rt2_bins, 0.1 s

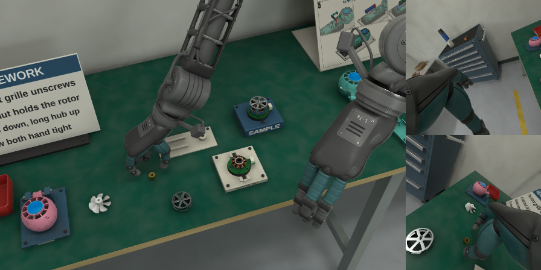R 514 -380 44, 0 0 -100, 87 -50 0, 28, tips 15 17 124, 15 76 125, 6 44 74, -10 40 66. L 460 -8 292, 0 0 -100, -100 0 0, 96, tips 15 12 123, 21 -106 124, 4 -106 125, -13 -107 122. Base. Camera 820 129 829, -44 -47 -76, -69 72 -5

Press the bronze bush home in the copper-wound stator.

0 128 128 125 128 128 128 180 128 128 128 128 128 128 128 128 128 128 128 128 128 128 128 128 128 128 0 128 128 128 128 128 128 128 128 128 128 128 128 128 128 128
